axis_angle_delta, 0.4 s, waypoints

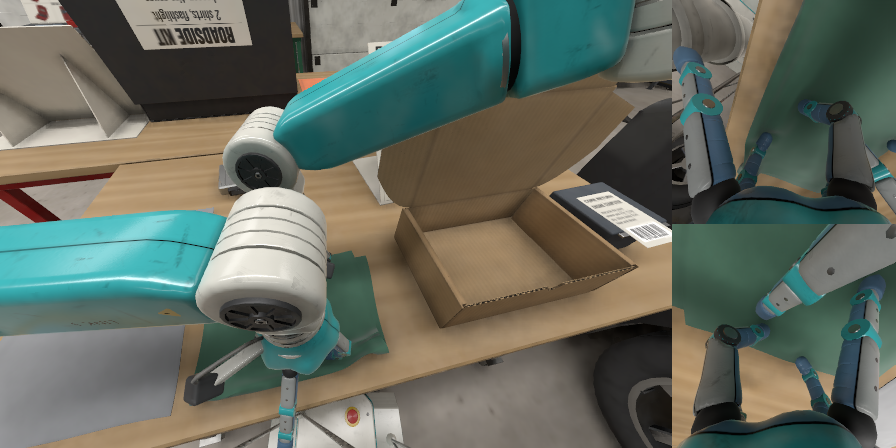R 357 67 814, 0 0 -100, 13 99 0, 45, tips 0 -29 123, 90 0 114, 0 29 123, -96 0 109. L 231 40 813, -1 0 -100, 14 99 0, 45, tips 0 29 123, 94 0 111, 0 -29 123, -96 0 109. Base. Head 0 48. Camera 155 0 1146, 67 0 -74, 0 -100 0

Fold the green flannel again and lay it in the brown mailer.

right position: -0.1 0.1 0.2; rotation: 0.12 -0.73 -0.67 0.1; gripper: 4.6; thumb: 0.0 0.0 0.0; index: 0.4 0.0 -0.3; middle: 0.0 0.1 0.0; ring: 0.0 0.0 0.0
left position: -0.2 0.2 0.2; rotation: -0.49 -0.51 -0.71 0.2; gripper: 4.6; thumb: 0.0 0.0 0.0; index: 0.3 0.0 -0.3; middle: 0.0 0.0 0.0; ring: 0.1 0.0 0.0
base: 0.0 0.0 0.0
